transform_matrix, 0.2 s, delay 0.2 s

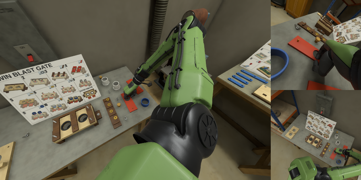R 379 -312 -4, 2 5 -100, 36 93 5, 0, tips 18 36 106, 19 54 108, 6 44 69, -10 40 61. Base. Head -49 52. Camera 99 -57 564, 41 -47 -78, -75 -66 0
matrix: -0.934 0.357 0.020 0.379 0.358 0.932 0.051 -0.312 0.000 0.054 -0.999 -0.004; gripper: 0.000; thumb: 0.018 0.036 0.106; index: 0.019 0.054 0.108; middle: 0.006 0.044 0.069; ring: -0.010 0.040 0.061
base: 0.000 0.000 0.000
head: -0.849 0.900

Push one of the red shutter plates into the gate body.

matrix: -0.934 0.356 0.020 0.379 0.357 0.933 0.049 -0.313 -0.001 0.053 -0.999 0.011; thumb: 0.019 0.045 0.101; index: 0.021 0.046 0.102; middle: 0.006 0.044 0.065; ring: -0.010 0.042 0.056
